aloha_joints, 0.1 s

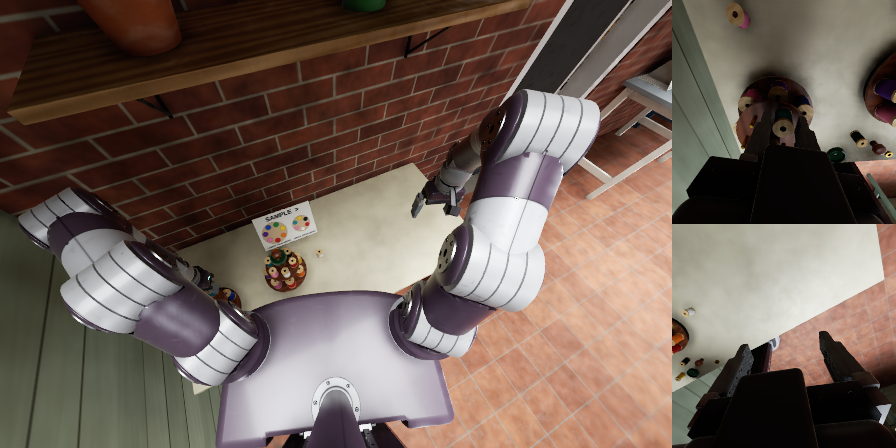R joints 25 14 28 102 0 36 -25, 385 -339 1132, 0 0 -100, 0 -100 0, 94. L joints 47 34 46 98 4 2 -47, 261 405 938, 0 0 -100, 7 -100 0, 35. Torso joints 883. Base. Camera 9 -6 1743, 51 -5 -86, -10 -100 0
[0.824, 0.595, 0.804, 1.713, 0.067, 0.028, -0.825, 0.37, 0.435, 0.251, 0.485, 1.782, -0.001, 0.625, -0.435, 1.00, 0.883, 0.000, 0.000, 0.000]

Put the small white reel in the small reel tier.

[0.818, 0.550, 0.782, 1.759, 0.040, 0.049, -0.791, 0.37, 0.436, 0.250, 0.485, 1.783, 0.000, 0.624, -0.436, 1.00, 0.884, 0.000, 0.000, 0.000]
